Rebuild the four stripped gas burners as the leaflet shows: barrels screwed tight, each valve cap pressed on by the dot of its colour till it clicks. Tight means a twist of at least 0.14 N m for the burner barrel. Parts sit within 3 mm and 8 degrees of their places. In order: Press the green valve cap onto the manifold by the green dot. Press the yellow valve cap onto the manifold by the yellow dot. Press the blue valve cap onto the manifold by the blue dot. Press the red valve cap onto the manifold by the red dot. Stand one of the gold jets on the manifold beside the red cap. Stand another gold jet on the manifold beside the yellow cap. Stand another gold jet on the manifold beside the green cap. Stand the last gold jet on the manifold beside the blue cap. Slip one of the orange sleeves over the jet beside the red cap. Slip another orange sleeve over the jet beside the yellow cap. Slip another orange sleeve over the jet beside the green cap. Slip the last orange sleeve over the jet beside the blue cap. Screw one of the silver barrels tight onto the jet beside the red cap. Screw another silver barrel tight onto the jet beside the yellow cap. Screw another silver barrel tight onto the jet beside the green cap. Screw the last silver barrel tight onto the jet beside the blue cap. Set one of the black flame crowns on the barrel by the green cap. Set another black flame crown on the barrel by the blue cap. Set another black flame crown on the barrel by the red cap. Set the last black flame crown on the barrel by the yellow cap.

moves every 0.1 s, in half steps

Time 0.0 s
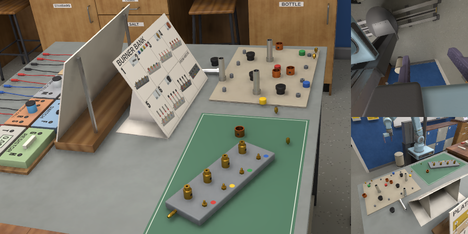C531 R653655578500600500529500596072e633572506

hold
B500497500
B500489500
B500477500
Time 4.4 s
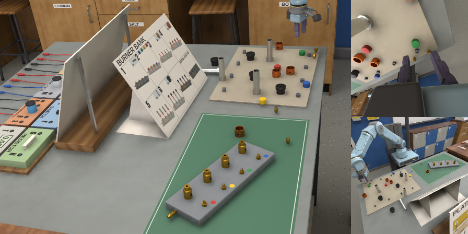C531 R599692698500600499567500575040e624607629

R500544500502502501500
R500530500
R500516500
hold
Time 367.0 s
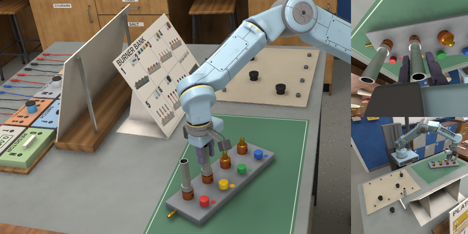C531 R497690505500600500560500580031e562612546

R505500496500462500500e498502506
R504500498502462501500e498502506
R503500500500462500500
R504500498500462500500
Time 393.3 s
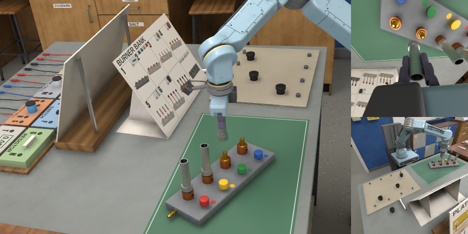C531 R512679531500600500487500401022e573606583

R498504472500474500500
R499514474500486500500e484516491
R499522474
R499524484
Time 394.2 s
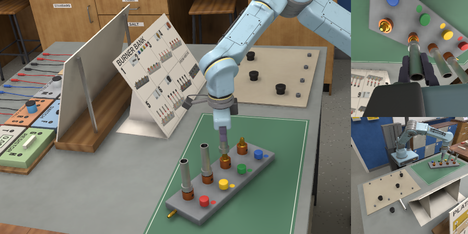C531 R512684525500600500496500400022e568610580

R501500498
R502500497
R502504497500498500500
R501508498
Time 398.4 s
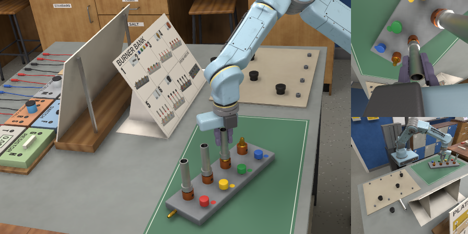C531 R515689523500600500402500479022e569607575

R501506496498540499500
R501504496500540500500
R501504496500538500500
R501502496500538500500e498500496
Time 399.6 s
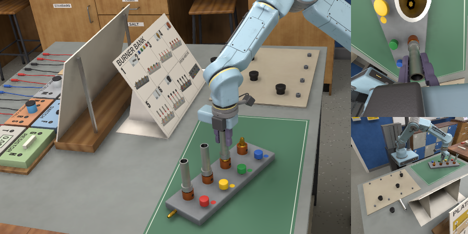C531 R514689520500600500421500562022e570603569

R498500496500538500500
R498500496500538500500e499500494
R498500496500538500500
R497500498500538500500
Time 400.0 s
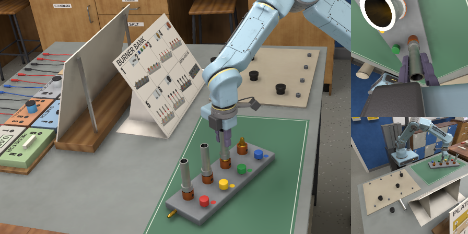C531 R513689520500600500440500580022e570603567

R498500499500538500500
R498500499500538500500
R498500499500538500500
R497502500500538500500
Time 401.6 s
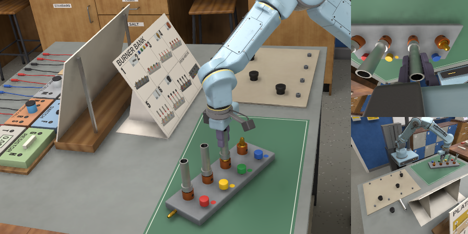C531 R510689520500600500550500587022e572600558

R500502503500538500500
R499502504500538500500
R499502504500538500500
R499502504500538500500e501498498
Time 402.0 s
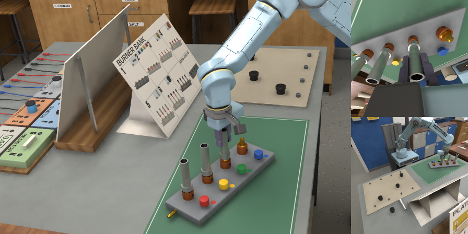C531 R510689521500600500573500569022e572599556

R499502504500538500500e501498498
R499502504500538500500e502498494
R499502504500538500500e503498492
R499502504500538500500e503496492
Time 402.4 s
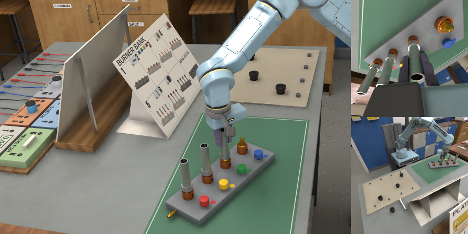C531 R509689521500600500591500541022e573599555

R501502506500538500500e503496492
R501502506500538500500e503496492
R501502506500538500500e503498492
R502502504500538500500e503498492
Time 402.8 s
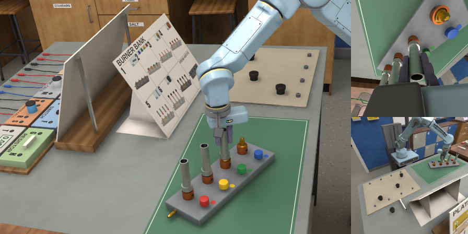C531 R509689522500600500599500517022e573598553

R502502504500538500500
R502502504500538500500
R502502504500538500500
R502502504500538500500
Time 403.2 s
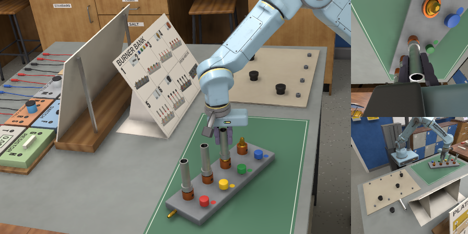C531 R509689523500600500599500487022e574597551

R503502502500538500500
R503502502500538500500
R505502503500538500500
R505502503500538500500
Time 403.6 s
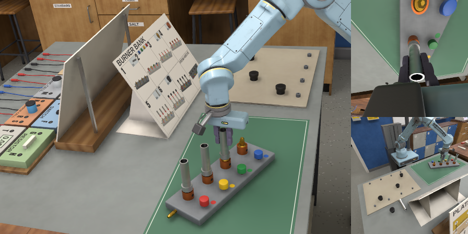C531 R510689524500600500590500456022e575596549

R505502503500538500500
R505502503500536500500
R505502503500538500500
R505502503500538500500e502498497
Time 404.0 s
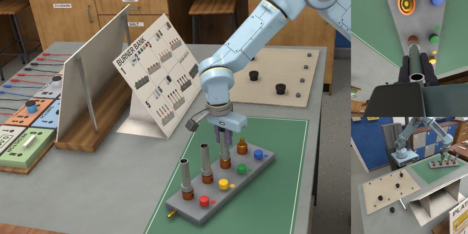C531 R510689524500600500573500432022e576596546

R505502503500538500500
R505502503500536500500
R506502502500536500500
R506502502500538500500
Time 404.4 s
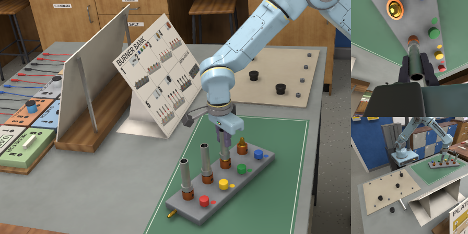C531 R511689525500600500554500416022e577595545

R506502502500536500500
R504500501500522500500
hold
hold
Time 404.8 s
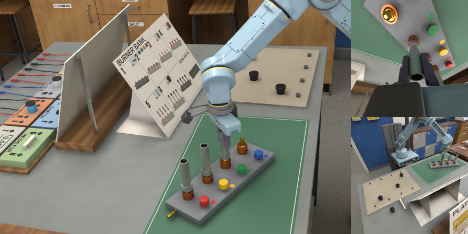C531 R511689525500600500538500408022e578595543

R503502500500498500514
R503502500500498500509
hold
hold
hold
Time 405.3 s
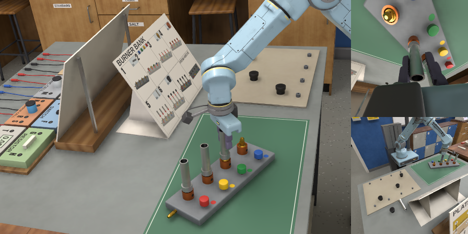C531 R511690525500600500539500408031e578594543

R499500502500492500500
R498500503500482500500
R496500502500472500500
R494498501500464500500
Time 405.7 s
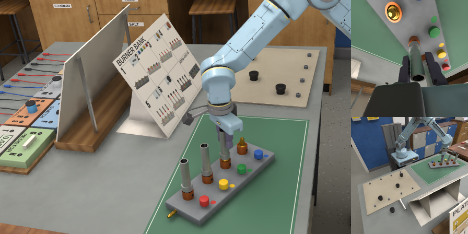C531 R511689525500600500550500413031e577595544

R497498498500462500500
R497500498500462500500
R495502497500460500500e491506516
R495500497500460500500
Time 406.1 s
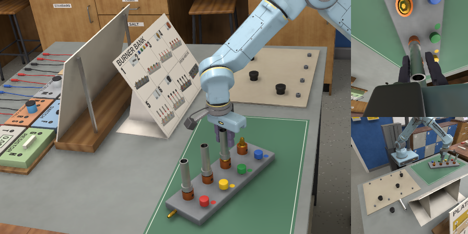C531 R510689525500600500570500429031e576596547

R497500498500462500500
R498500496500462500500
R496500495500462500500
R498500496500462500500
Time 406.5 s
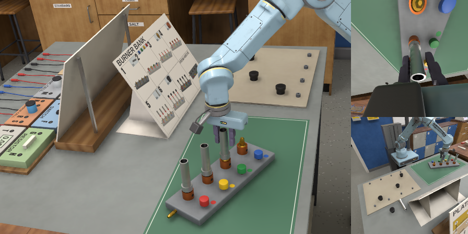C531 R509689524500600500588500453031e575596549

R498500496500462500500
R498502496500462500500
R498500496500462500500
R499500494500462500500
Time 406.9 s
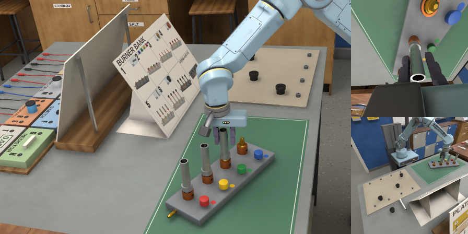C531 R509689523500600500599500484031e574597550

R501500496500462500500
R501500496501462498500e493506513
R500500497501462498500
R499500494500464500500
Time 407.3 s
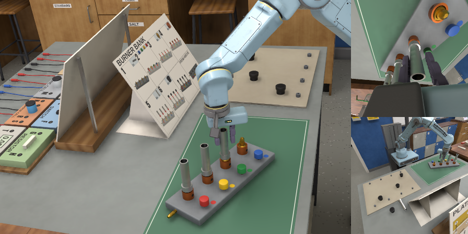C531 R509689522500600500599500513031e573598553

R500500493500462500500
R499500494500462500500
R501500496500462500500
R501500496500462500500
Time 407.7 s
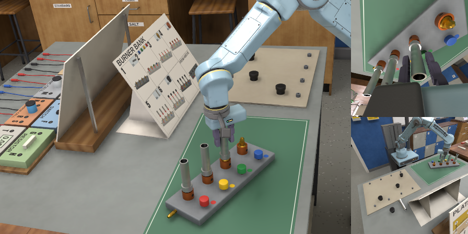C531 R509689521500600500591500541031e572599554

R502500497500462500500
R502500497500462500500
R502500497500462500500
R502500497500462500500
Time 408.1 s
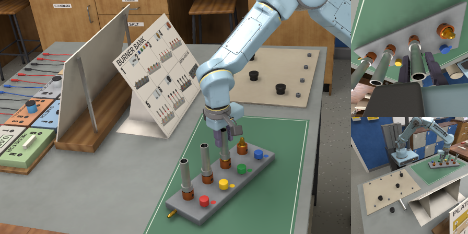C531 R509689520500600500578500563031e572600555

R502500497500462500500e497506515
R505500496500462500500
R505502496500462500500
R505500496500462500500
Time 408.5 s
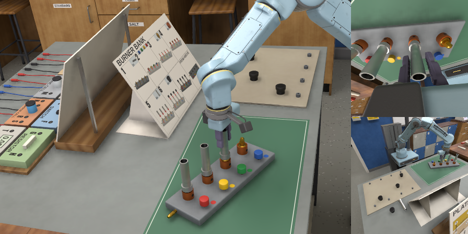C531 R510689520500600500556500583031e571601558

R504500498500462500500
R504500498500462500500
R504500498500462500500
R504500498500462500500
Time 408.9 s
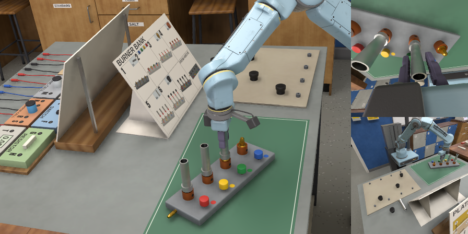C531 R511689519500600500530500595031e571601560

R504500501500462500500
R506500499500462500500
R506500499500462500500
R504500501500462500500e497506515
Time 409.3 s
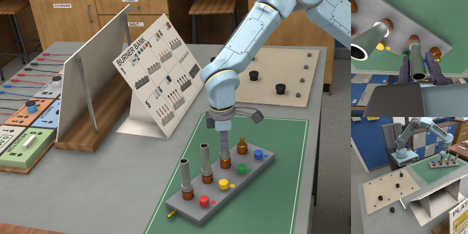C531 R512689519500600500497500600031e571601561

R504500501500462500500
R504500501500462500500
R506500499500462500500
R503500502500462500500
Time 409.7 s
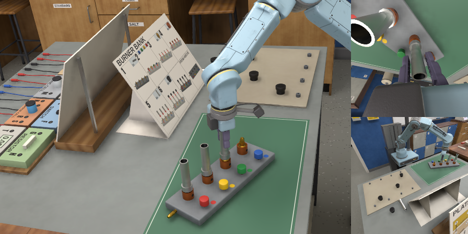C531 R513689519500600500468500595031e571602564

R503500502500462500500
R504500501500462500500
R504500501500462500500
R503500502500462500500
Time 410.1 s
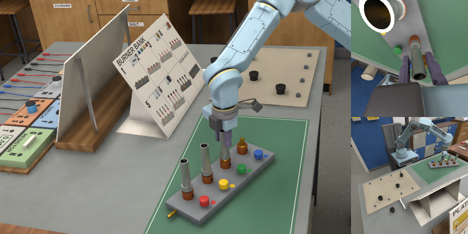C531 R514689519500600500442500582031e571603566

R503500502500462500500
R505500503500464500500e498506516
R505500503500462500500
R502500504500462500500
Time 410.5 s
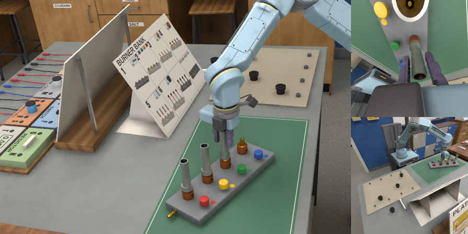C531 R515689520500600500421500562031e570604569

R503500502500462500500
R505502503500462500500
R504502505500462500500
R502500504500464500500
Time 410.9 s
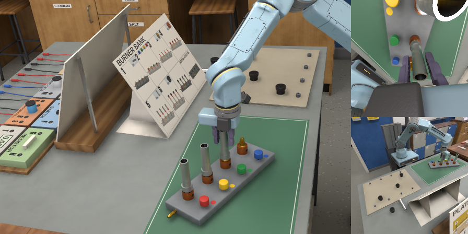C531 R515689521500600500407500536031e570604570

R501500506500462500500
R499498504500462500500
R499498504500462500500
R501500506500462500500e496510516
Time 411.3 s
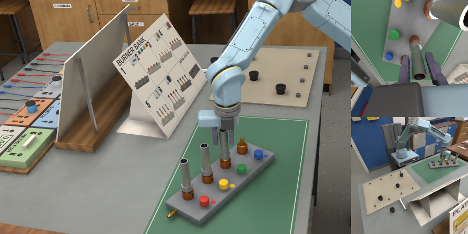C531 R516689522500600500400500508031e570605572

R500502507500462500500
R498502506498462499500
R500498503500462500500
R500498503500462500500
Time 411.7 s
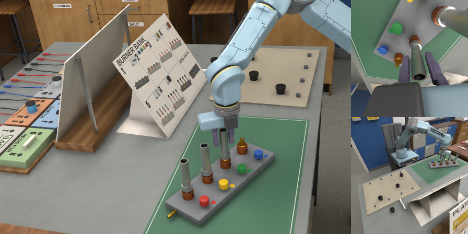C531 R516689523500600500402500479031e569607575

R498498503500462500500
R495500504500462500500
R496500502500462500500
R496500502500464500500
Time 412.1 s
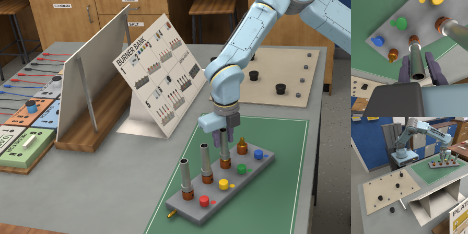C531 R515689523500600500413500451031e569608576

R497500500500478500500
hold
hold
R500500500500500500481
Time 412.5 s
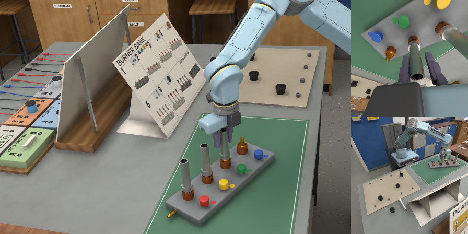C531 R515689523500600500418500443031e569608577

hold
hold
hold
hold
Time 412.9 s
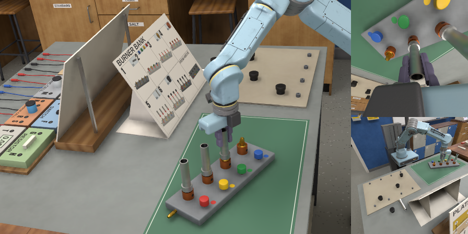C531 R514689523500600500418500443022e569608577

hold
R501502498500518500500
R502502497500534500500e498500499
R502502497500538500500
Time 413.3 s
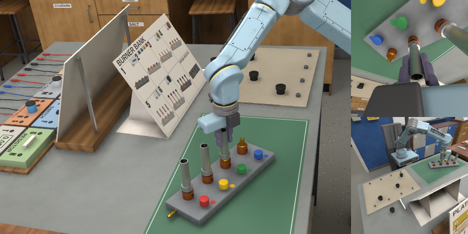C531 R515689523500600500412500453022e569608576

R502502497500538500500
R502502497500540500500
R502502497500540500500
R502502497500540500500
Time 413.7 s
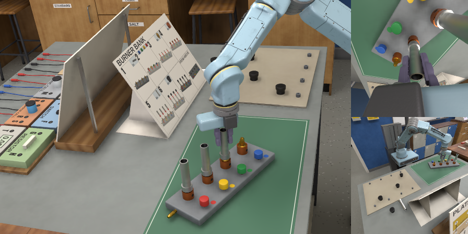C531 R515689522500600500402500481022e569607574

R501502496500540500500
R502502497500540500500
R501502498500538500500
R501502498500540500500
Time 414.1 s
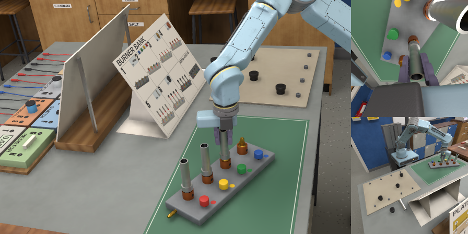C531 R515689521500600500401500511022e570605572

R500502497500540500500e500500497
R500502497500540500500
R500502497500538500500
R500504497500540500500
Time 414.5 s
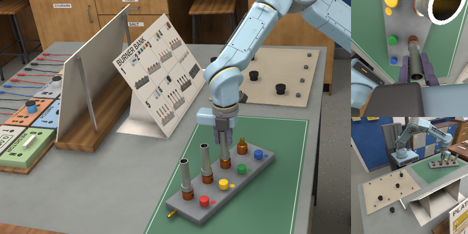C531 R514689521500600500407500536022e570605571

R501504498500540500500
R498504499500540500500
R498504499500540500500
R500504497500540500500
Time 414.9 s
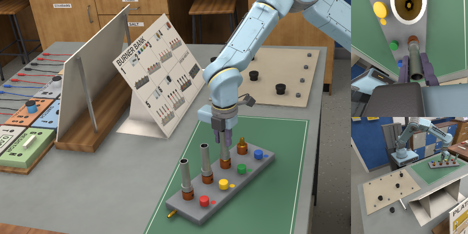C531 R514689520500600500424500565022e570604568

R500502497500540500500
R498502499500540500500
R500502500500540500500e500500497
R500502500500540500500
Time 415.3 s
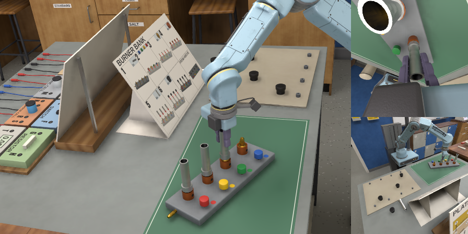C531 R513689520500600500446500584022e570603566

R500504500500540500500
R500502500500540500500
R500502500500540500500
R500502500500540500500
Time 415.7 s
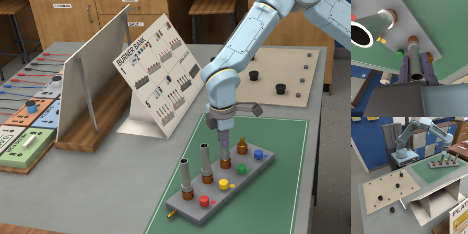C531 R512689520500600500470500595022e570602564

R500502500500540500500
R500502500500540500500
R500502500500540500500
R500502500500540500500
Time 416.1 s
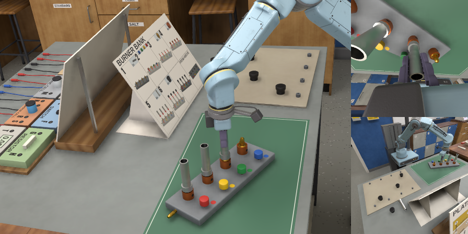C531 R511689520500600500503500600021e571601562

R499502502500540500500
R499504502500540500500e500500497
R499504502500540500500
R499502502500540500500
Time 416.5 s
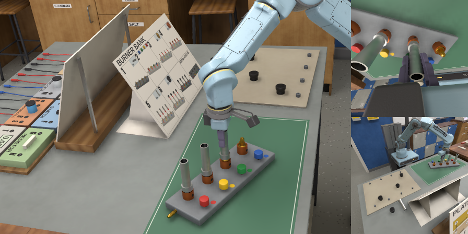C531 R511689520500600500532500595021e571601560

R500502500500540500500
R502502501500540500500
R502502501500540500500
R500502503500540500500
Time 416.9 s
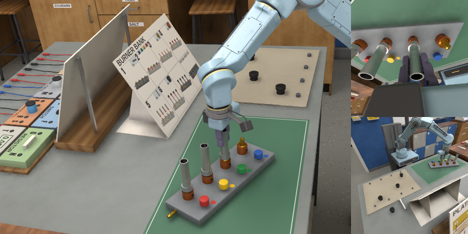C531 R510689520500600500558500581021e572600558

R500502503500540500500
R502502501500540500500
R502502501500540500500
R503502502500540500500
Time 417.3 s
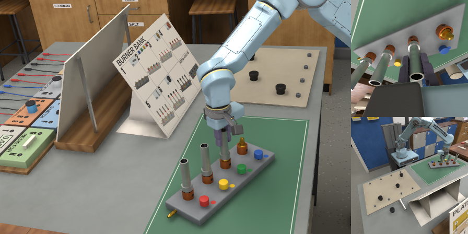C531 R509689521500600500580500560021e572599556

R503502502500540500500e501498498
R502502501500540500500
R500502503500540500500
R502502501500538500500
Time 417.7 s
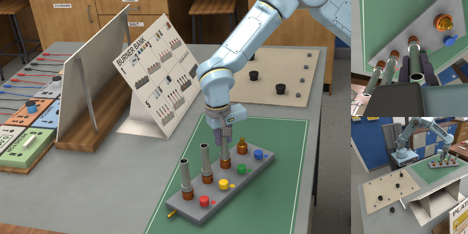C531 R509689522500600500593500537021e573599555

R502502501500538500500
R502502501500540500500
R503502502500540500500
R503502502500540500500
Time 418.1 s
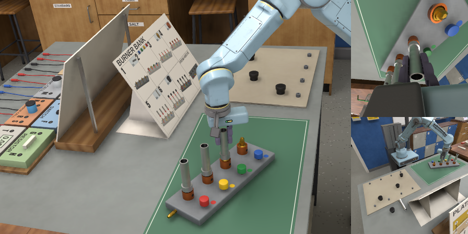C531 R509689523500600500600500505021e574598552

R502502501500538500500
R503502502500540500500
R503502502500540500500
R503502502500540500500
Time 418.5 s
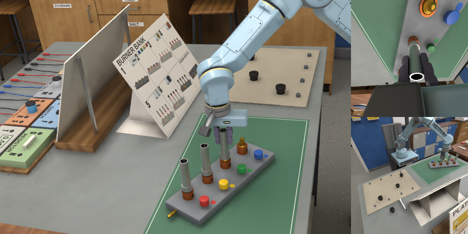C531 R509689523500600500597500475021e574597550

R503504502500538500500
R503504502500538500500e502498497
R504504501500538500500
R504504501500540500500
